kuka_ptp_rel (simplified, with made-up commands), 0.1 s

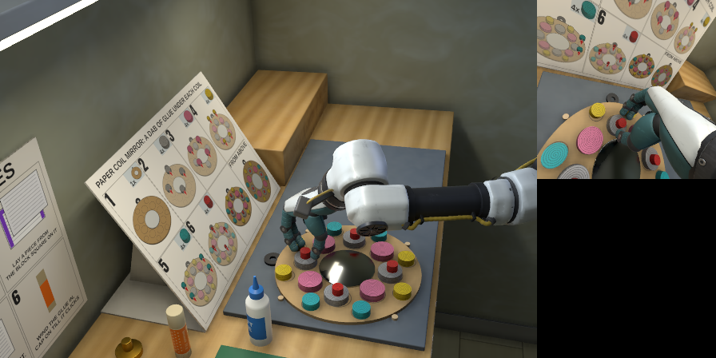R joints 3 14 93 -17 -75 58, 434 -399 48, 0 0 -100, 58 -82 0, 26, tips 15 26 124, 24 67 125, 7 67 125, -10 41 60, -22 40 54. Torso joints 435. Base. Camera 553 383 684, -7 -85 -53, -99 12 -7

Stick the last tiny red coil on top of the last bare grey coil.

PTP_REL {A1 0.00, A2 0.22, A3 0.91, A4 0.28, A5 -0.88, A6 -0.26}
GRIP(25.1)
SET_ring({ring_x 0.0, ring_y -0.7, ring_z 2.5})
SET_little({little_x 0.6, little_y -0.4, little_z 1.8})
